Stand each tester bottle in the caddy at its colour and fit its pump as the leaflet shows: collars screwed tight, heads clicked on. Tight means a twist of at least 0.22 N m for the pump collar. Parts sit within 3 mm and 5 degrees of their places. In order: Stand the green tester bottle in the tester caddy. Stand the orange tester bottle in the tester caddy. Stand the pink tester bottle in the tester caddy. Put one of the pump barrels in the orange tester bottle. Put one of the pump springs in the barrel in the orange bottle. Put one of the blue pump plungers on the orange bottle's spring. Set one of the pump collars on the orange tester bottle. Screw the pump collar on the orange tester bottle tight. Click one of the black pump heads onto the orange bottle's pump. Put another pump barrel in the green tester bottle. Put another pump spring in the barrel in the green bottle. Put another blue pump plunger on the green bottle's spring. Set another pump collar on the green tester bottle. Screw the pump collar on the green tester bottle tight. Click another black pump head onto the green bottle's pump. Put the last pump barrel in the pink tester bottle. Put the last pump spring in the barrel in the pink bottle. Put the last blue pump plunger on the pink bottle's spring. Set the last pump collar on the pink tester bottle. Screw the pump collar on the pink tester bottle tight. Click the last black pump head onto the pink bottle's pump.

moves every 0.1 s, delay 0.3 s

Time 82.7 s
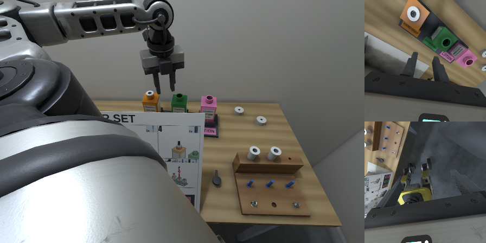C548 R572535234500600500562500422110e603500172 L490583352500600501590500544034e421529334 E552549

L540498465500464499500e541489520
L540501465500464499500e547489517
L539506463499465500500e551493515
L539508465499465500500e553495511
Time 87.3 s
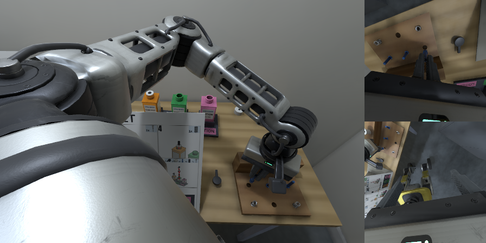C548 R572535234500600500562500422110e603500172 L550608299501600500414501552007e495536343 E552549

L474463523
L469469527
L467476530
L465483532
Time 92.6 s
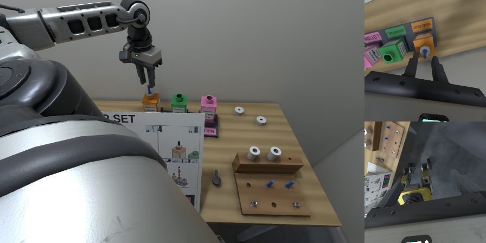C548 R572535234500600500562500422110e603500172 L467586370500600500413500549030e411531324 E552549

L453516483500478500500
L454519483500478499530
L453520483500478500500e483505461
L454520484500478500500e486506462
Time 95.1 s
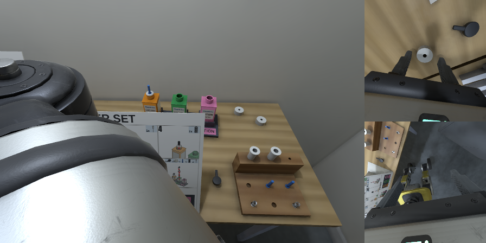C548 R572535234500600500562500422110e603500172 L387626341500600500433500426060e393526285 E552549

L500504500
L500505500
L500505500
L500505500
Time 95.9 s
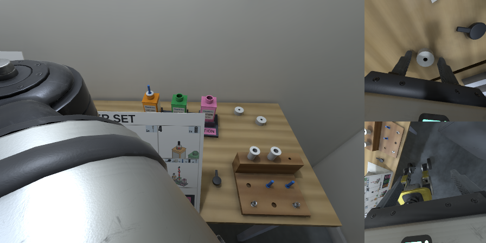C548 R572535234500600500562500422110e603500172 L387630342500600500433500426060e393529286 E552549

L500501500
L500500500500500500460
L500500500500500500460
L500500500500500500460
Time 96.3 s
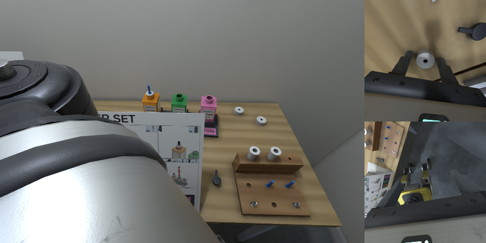C548 R572535234500600500562500422110e603500172 L387631342500600500433500426060e393529287 E552549

L500500500500500500490
L500500500500500500490
L500500500500500500490
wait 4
L503490501500499500500
L508479503500498500500
L520472507499495500500e500484497
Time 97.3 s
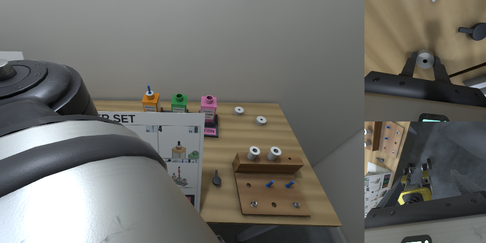C548 R572535234500600500562500422110e603500172 L387631342500600500433500426037e393529287 E552549

L531470511499492500500e501484501
L537470513500490500500e503482507
L541472514500490499500e504484510
L543473514500491499500e504487511
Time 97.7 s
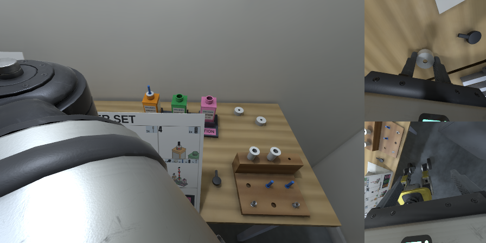C548 R572536234500600500562500422110e603501172 L394622344500600500437500422037e393525286 E552549

L542475514500491500500e504491513
L543477515500490500500e505495517
L544477516500490499500e506498520
L544476516499490500500e506500521
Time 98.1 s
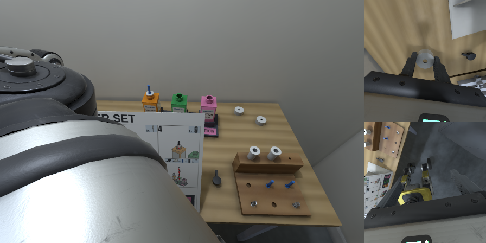C548 R572535234500600500562500422110e603500172 L414608351500600500451500413037e395516291 E552549

L543476516499490500500
L543477515500490500500
L543478515500490500500
L544478515500491499500
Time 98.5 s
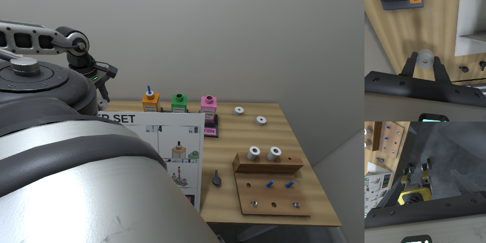C548 R572535234500600500562500422110e603500172 L431599357500600500463500407037e397516298 E552549

L544478516500491499500e515510529
L542481515500491500500e517513530
L539485514500491500500
L533491512500493500500
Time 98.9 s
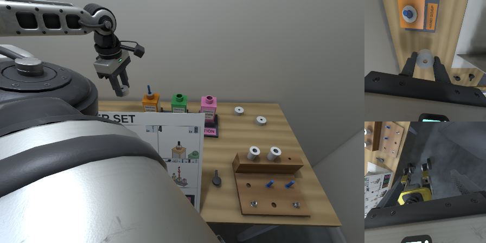C548 R572535234500600500562500422110e603500172 L453587365500600500479500402037e404518314 E552549

L526499509500495500500
L515506505
L505510502500499500500
L500507500
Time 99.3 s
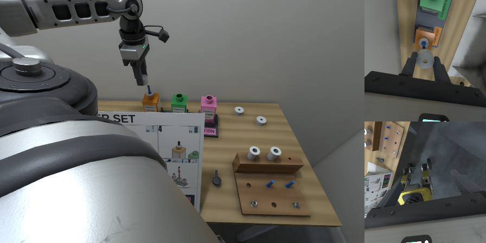C548 R572535234500600500562500422110e603500172 L467583370500600499490499401037e412523325 E552549

hold
hold
L500500500
hold
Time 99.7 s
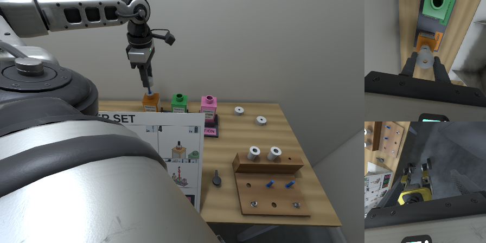C548 R572535234500600500562500422110e603500172 L469586370500600499491499400037e413523326 E552549

L500502500
L500504500
L500505500
L500505500501500500500
L500505500
L499505500
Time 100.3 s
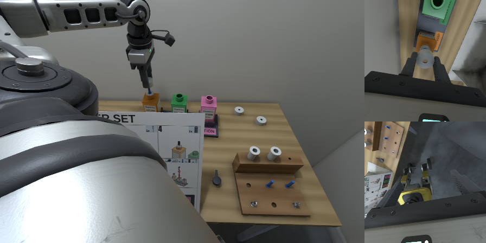C548 R572535234500600500562500422110e603500172 L469587370500600499491499400037e413523326 E552549

L500505500
L500505500
L500505500
L500504500
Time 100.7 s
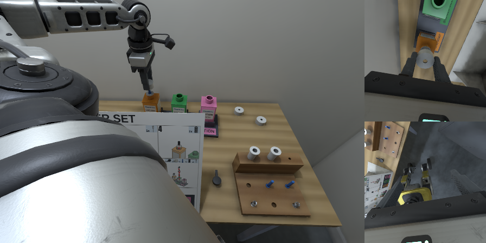C548 R572535234500600500562500422110e603500172 L468589370500600500491500400037e413523326 E552549

L500504500
L500504500
L499504500
L499504500
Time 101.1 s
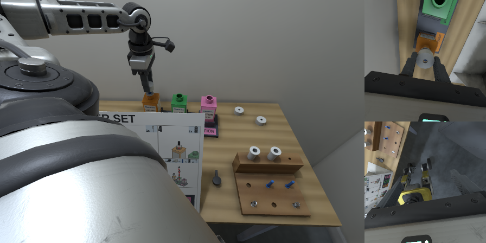C548 R572535234500600500562500422110e603500172 L469591370500600500490500400037e413523326 E552549

L500504500
L500505500
L500505500
L500504500
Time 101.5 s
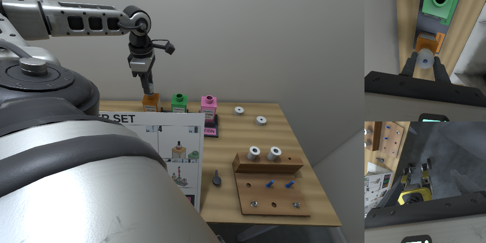C548 R572535234500600500562500422110e603500172 L468593370500600500491500400037e413524327 E552549

L500503500
L500502500
L500502500
L500502500
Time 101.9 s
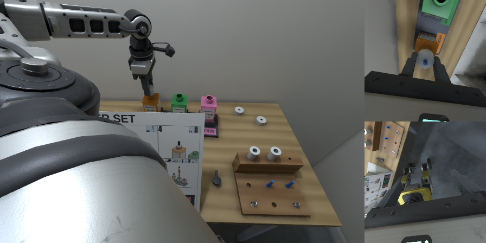C548 R572535234500600500562500422110e603500172 L468595370500600500491500400037e413524327 E552549

L500503500
hold
L500502500
L500502500
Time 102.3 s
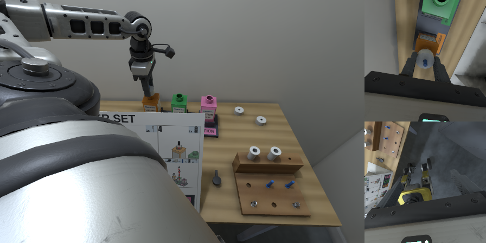C548 R572535234500600500562500422110e603500172 L468596370500600500491500400037e414524327 E552549

hold
L499502500
hold
L500500500
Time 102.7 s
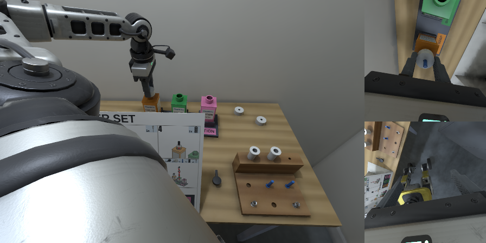C548 R572535234500600500562500422110e603500172 L468597370500600500491500400037e414524327 E552549

hold
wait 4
L499501500500513500500
L499501500500528500500
L499501500500541500500
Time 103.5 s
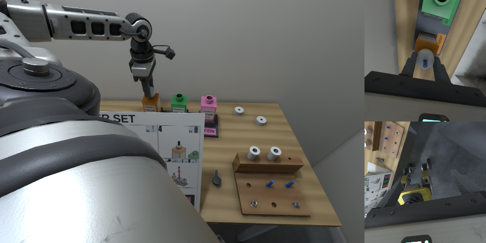C548 R572535234500600500562500422110e603500172 L469597370500600500491500400037e414524327 E552549

L500501500500549500500
L500501500500552500500
L500501500500553501500
L499501500500553501500
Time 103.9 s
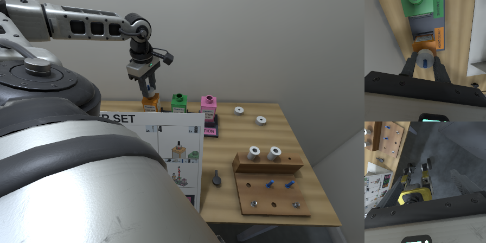C548 R572535234500600500562500422110e603500172 L468597370500600501446501416037e413523327 E552549

L499501500500553501500
L499501501500553500500e499504500
L499501501500553501500
L499501501500553501500
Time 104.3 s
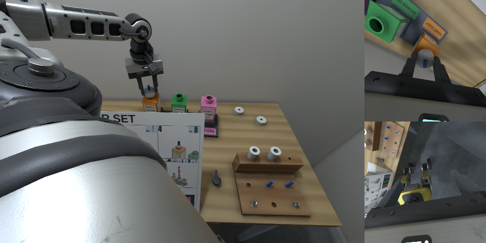C548 R572535234500600500562500422110e603500172 L468597370500600501402501481037e414523327 E552549

L499502500500553501500
L499502500501553501500
L499502500501553500500
L499502501500553500500
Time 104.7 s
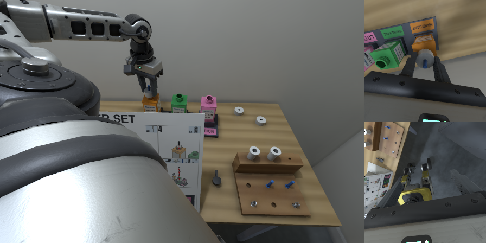C548 R572535234500600500562500422110e603501172 L468597370500600500425500566037e413524327 E552549

L500502501500553501500
L500502500501553501500
L500502500500553500500e498503499
L500502500500553500500
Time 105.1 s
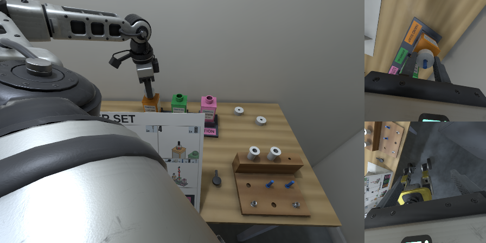C548 R572535234500600500562500422110e603501172 L468597371500600500496500600037e414523327 E552549

L500502500500553500500
L500502500500553500500
L500502500500553500500
L500502500500553500500
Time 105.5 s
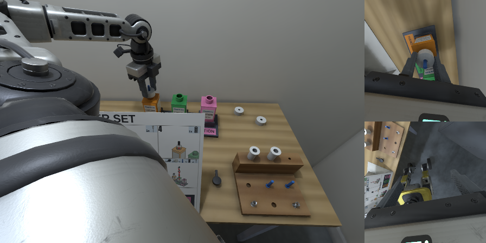C548 R572535234500600500562500422110e603501172 L469597370500600500569500572037e414524327 E552549

L500502500500553500500
L499502500500553500500
L499502500500551501500
L499502500500542501500e499504500
